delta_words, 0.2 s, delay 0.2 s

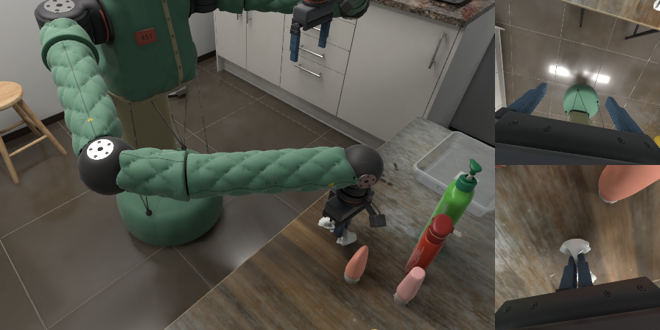R 223 688 496, 0 100 -1, -79 -1 -61, 5. L 167 428 903, 0 100 0, -72 0 -69, 110. Camera 1461, 0 69 72, 100 0 0

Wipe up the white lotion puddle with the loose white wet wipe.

R right 16 down 3 away 14 tipaway 0 close 2 L right 0 tipaway 0
